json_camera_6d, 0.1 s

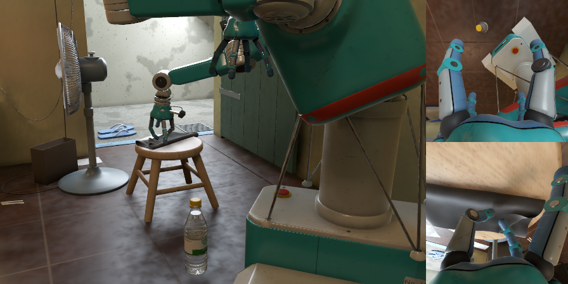R -194 -20 1489, -8 94 34, -96 2 -28, 14, tips 0 -14 123, 96 0 108, 0 13 123, -97 0 108. L 67 -172 966, 0 96 28, 33 -27 90, 126, tips 0 73 123, 73 0 123, 0 -73 123, -73 0 123. Camera 670, 1 -96 -28
{"right": {"position": [-0.194, -0.020, 1.489], "rotation": [0.273, 0.348, -0.897, -0.958, 0.020, -0.285], "gripper": 0.014, "thumb": [0.000, -0.014, 0.123], "index": [0.096, 0.000, 0.108], "middle": [0.000, 0.013, 0.123], "ring": [-0.097, 0.000, 0.108]}, "left": {"position": [0.067, -0.172, 0.966], "rotation": [-0.943, -0.096, 0.318, 0.332, -0.266, 0.905], "gripper": 0.126, "thumb": [0.000, 0.073, 0.123], "index": [0.073, 0.000, 0.123], "middle": [0.000, -0.073, 0.123], "ring": [-0.073, 0.000, 0.123]}}

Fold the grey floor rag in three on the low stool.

{"right": {"position": [-0.196, -0.010, 1.492], "rotation": [0.273, 0.350, -0.896, -0.958, 0.019, -0.285], "gripper": 0.014, "thumb": [0.000, -0.014, 0.124], "index": [0.095, 0.000, 0.109], "middle": [0.000, 0.014, 0.123], "ring": [-0.096, 0.000, 0.108]}, "left": {"position": [0.067, -0.172, 0.966], "rotation": [-0.943, -0.096, 0.318, 0.332, -0.266, 0.905], "gripper": 0.126, "thumb": [0.000, 0.073, 0.123], "index": [0.073, 0.000, 0.123], "middle": [0.000, -0.073, 0.123], "ring": [-0.073, 0.000, 0.123]}}
